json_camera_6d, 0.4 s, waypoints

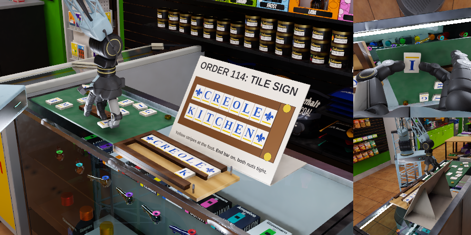R -237 15 1586, -5 90 44, -55 -39 74, 32, tips 0 -29 158, 30 103 173, 0 26 161, -30 108 169. Camera 678, 1 -92 -39
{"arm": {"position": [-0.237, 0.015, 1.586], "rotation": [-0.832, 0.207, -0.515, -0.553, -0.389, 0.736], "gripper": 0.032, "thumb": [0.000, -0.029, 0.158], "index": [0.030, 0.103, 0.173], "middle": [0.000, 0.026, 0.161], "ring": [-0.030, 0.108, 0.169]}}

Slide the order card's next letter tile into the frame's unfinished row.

{"arm": {"position": [-0.184, 0.013, 1.518], "rotation": [-0.832, 0.204, -0.516, -0.553, -0.390, 0.737], "gripper": 0.017, "thumb": [0.000, -0.025, 0.157], "index": [0.030, 0.099, 0.174], "middle": [0.000, 0.020, 0.158], "ring": [-0.030, 0.098, 0.175]}}
